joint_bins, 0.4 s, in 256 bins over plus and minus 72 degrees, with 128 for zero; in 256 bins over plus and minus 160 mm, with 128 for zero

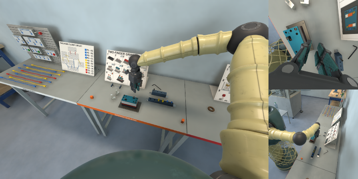R joints 112 32 58 109 102 66 36, 699 -76 141, 1 0 -100, 54 -84 0, 22. Torso joints 705. Base. Head -6 45. Camera 131 -9 706, 70 -7 -71, -11 -99 0

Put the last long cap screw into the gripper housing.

131 135 122 128 129 126 175 62 127 128 128 128 128 128
